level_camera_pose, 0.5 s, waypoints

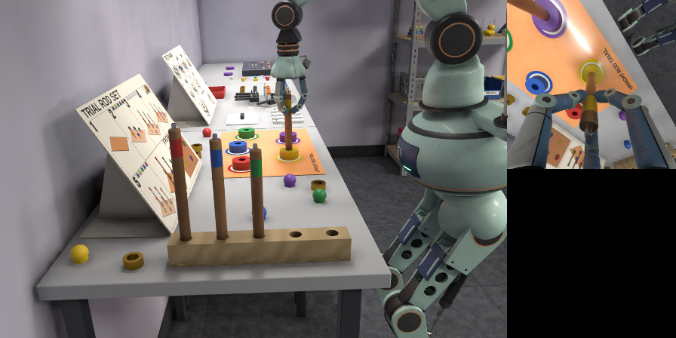R 87 290 1228, 0 100 0, 35 0 -94, 13, tips 0 -16 144, 11 7 144, -12 7 144. Base. Camera 433, -1 35 94, 100 4 0
R522573557500600500535500406013t500500500i500500500m500500500 B500500500

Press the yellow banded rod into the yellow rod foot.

R522569557500600500535500406009t500521488i475486480m526485481
